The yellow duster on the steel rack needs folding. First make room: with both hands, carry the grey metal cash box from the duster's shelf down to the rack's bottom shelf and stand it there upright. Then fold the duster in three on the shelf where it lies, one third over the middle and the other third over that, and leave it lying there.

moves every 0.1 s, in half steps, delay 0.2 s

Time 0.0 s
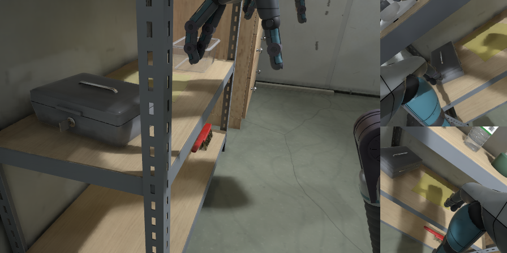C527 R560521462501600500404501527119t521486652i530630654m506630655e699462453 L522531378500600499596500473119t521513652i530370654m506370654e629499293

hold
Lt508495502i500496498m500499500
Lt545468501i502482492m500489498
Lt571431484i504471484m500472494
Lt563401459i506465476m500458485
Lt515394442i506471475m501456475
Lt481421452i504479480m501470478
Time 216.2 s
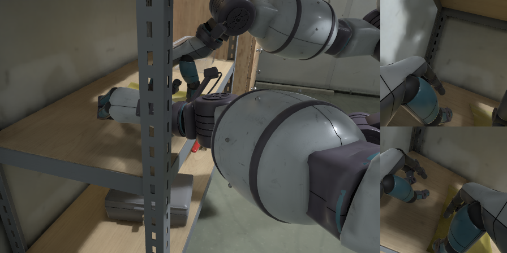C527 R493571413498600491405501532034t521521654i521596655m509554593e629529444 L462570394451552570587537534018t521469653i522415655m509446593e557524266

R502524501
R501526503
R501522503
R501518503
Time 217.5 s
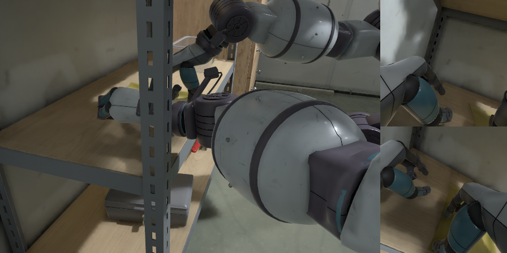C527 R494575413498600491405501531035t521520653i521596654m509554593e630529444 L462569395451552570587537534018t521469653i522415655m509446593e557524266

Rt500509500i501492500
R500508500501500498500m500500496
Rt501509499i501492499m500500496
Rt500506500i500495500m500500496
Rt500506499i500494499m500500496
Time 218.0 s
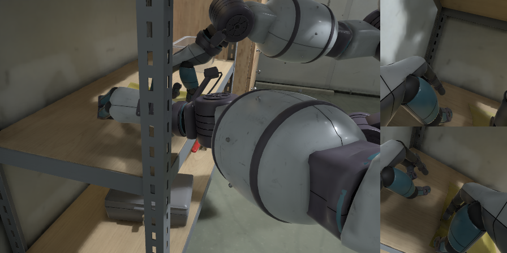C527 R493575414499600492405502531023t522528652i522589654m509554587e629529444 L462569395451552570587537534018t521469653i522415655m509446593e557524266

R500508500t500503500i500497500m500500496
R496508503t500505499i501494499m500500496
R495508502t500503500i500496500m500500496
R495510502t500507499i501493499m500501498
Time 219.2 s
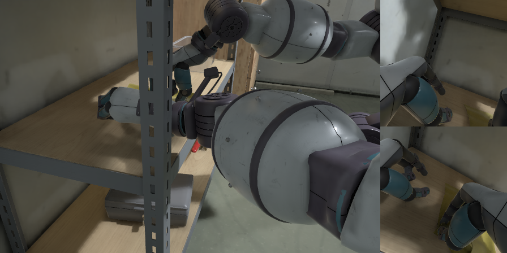C527 R491575414499600492405502531000t523548649i525569651m509556579e627529444 L462569395451552570587537534018t521469653i522415655m509446593e557524266

R494510504t500510497m500500499
R494510504t501513496i502488496
R495508502t501514496i502487495
R495508502
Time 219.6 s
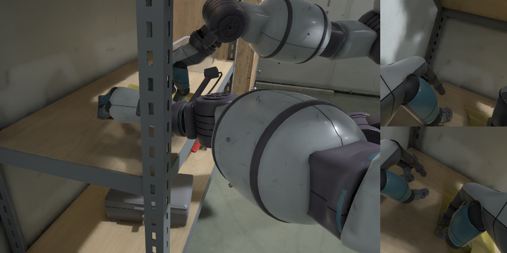C527 R490575415499600492405502531000t523549650i526568652m509556579e626529444 L462569395451552570587537534018t521469653i522415655m509446593e557524266

R493510501t501515495i502486495
R493508501
R495508502t501515495i502485494
R495510502i502485494
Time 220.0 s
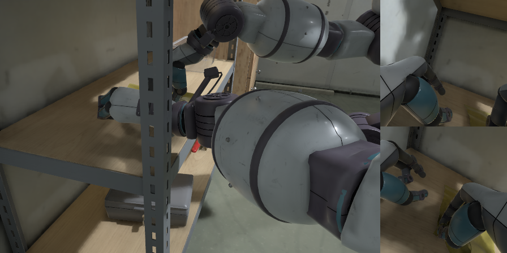C527 R489575415499600492405502531000t523549651i526568653m509556578e625529444 L462569395451552570587537534018t521469653i522415655m509446593e557524266

R495510502
Rt501516494
R497508501i502484494
hold
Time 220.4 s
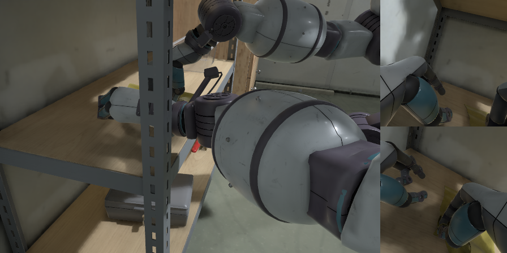C527 R488575415499600492405502531000t523549651i525568653m509556578e624529444 L462569395451552570587537534018t521469653i522415655m509446593e557524266

hold
Rt501517494
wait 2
R501506503498500499500
R501500503496500500500
R502492505492500503500i503483493
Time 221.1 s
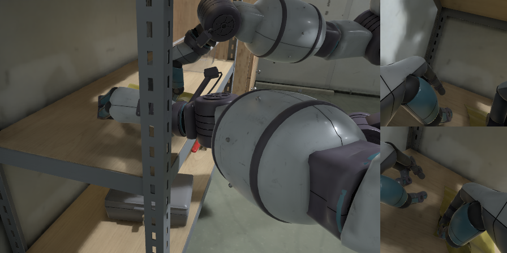C527 R487575415499600491405502531000t522549651i525568653m509556578e623529444 L462569395451552570587537534018t521469653i522415655m509446593e557524266

R504484506488500506500
R506478510480498508500 L503500504499500497500
R507476512472498511500t502517494 L505502504501500494500
R508478515467498513500 L505502507501502494500
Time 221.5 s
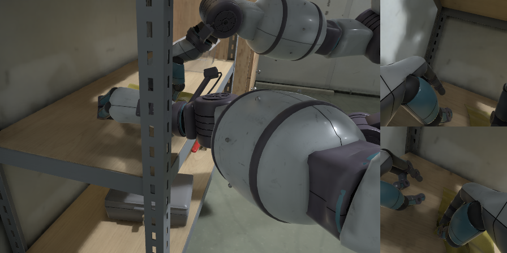C527 R488572416496598483405502531000t522549651i525568653m509556578e626528447 L463570395451552570587536534018t521469653i522415655m509446593e557524266

R508478515464498514500 L506502505500502491500
R511480514464498516500 L507502508500504491500
R509480513464498516500t502517493 L509504509501504489500
R509484513462498515500 L509504509499504488500e487494496
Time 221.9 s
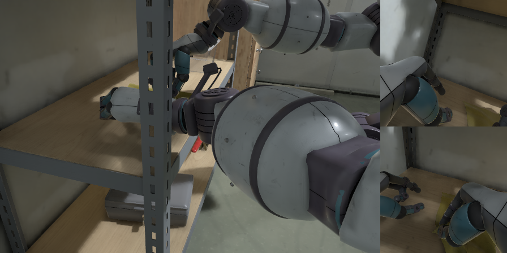C527 R489568418489592463404500530000t522549651i525568653m509556578e632525453 L464570396454554570589532533018t521469653i522415655m509446593e557524266

R507486512462498515500 L510504511500504487500e484494497
R507490512463500513500 L510504511500504487500
R506490510464500514500 L510504511500504487500
R505492507471500510500 L507502508498504490500
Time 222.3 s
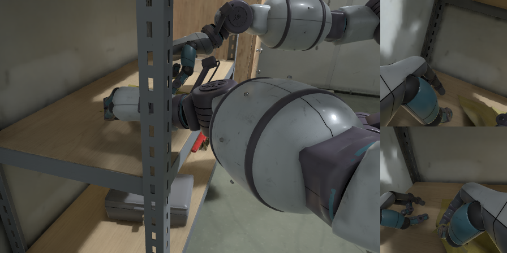C527 R490564419481578441404498529000t522549651i525568653m509556578e638520462 L466571398461558572592524530018t521469653i522415655m509446593e555523265

R503494508479500507500e502474541 L506502505499502493500
L504502502
hold
hold
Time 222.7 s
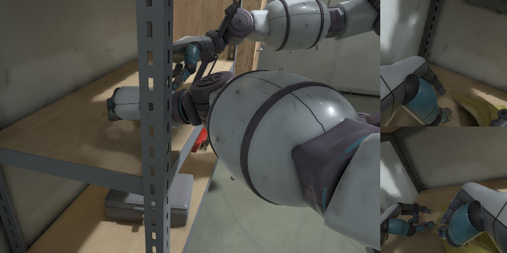C527 R491562421476565428404497529000t522549651i525568653m509556578e640513472 L468572400466560572594518529018t521469653i522415655m509446593e553523265

hold
hold
hold
L499500502
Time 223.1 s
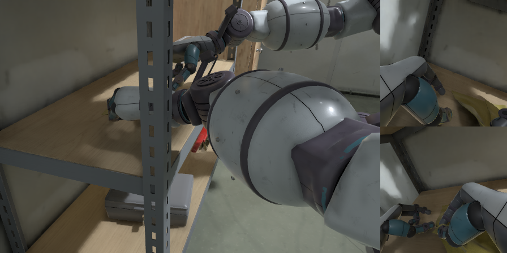C527 R491562421476565427404498529000t522549651i525568653m509556578e641513472 L468572400466560572594518529018t521469653i522415655m509446593e553523265

L501500507t500504500i499497500
L503502517502496501500t500505500i499495500
L508502529504494502500
L512502539503492504500e519522547
L509500542504490506500i500499500e518520551
